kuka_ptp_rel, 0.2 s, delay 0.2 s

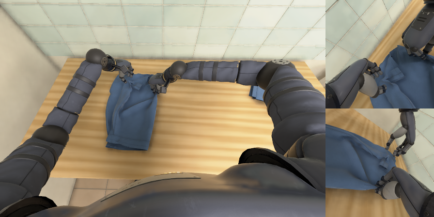R joints 68 36 -93 93 -118 39 -166, 548 -66 831, 0 0 -100, 64 77 0, 0, tips 15 40 125, 22 51 126, 2 49 125, -13 47 122, -28 49 109. L joints 44 17 -39 81 40 -70 -2, 632 71 883, 0 0 -100, -80 60 0, 31, tips 15 -24 124, 21 -70 125, 4 -69 125, -12 -70 121, -28 -72 109. Torso joints 720. Base. Head -11 60. Camera 115 -13 1414, 49 -10 -87, -20 -98 0

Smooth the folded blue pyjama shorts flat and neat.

R: PTP_REL {A1 0.32, A2 -2.67, A3 -0.18, A4 -1.88, A5 1.34, A6 0.20, A7 -1.74}
L: PTP_REL {A1 -1.38, A2 2.35, A3 1.26, A4 2.07, A5 0.17, A6 -0.16, A7 0.89}
L: GRIP(30.4)
SET_base({forward 0.0, left 0.0, turn_left -1.55})
